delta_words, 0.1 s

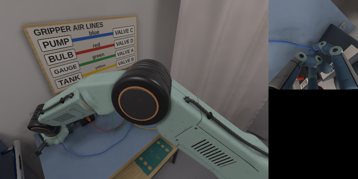R -362 517 369, -30 89 34, -58 -45 68, 15, tips 0 28 101, 9 2 146, -9 2 146. Base. Camera 564, -2 55 83, 100 3 0

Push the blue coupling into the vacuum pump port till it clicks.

R left 1 up 1 away 1 close 15t500500499i486496492m514496492
